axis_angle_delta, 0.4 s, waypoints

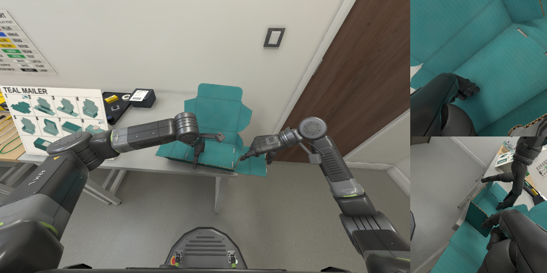R 388 -201 903, 1 13 -99, 5 99 13, 70, tips 15 -12 123, 14 103 124, 6 43 74, -10 40 66, -21 39 60. L 417 32 883, -28 6 -96, -93 21 29, 96, tips 15 14 122, 21 -100 126, 3 -100 126, -12 -99 121, -28 -98 105. Base. Camera 88 -1 1383, 67 1 -74, 1 -100 0

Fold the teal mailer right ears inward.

right position: 0.8 3.0 0.2; rotation: 0.99 -0.03 0.11 0.6; gripper: 6.8; index: 0.0 -0.5 0.2; middle: 0.0 0.0 0.1; ring: 0.0 0.0 -0.1; little: 0.0 0.0 0.0
left position: 0.0 0.1 -0.9; rotation: 0.10 -0.91 -0.40 0.1; gripper: 8.4; thumb: 0.0 -1.6 0.4; index: 0.0 0.0 0.0; middle: 0.1 -0.1 0.0; ring: 0.0 0.0 0.0; little: 0.0 0.0 0.0
base: 0.0 0.0 0.0
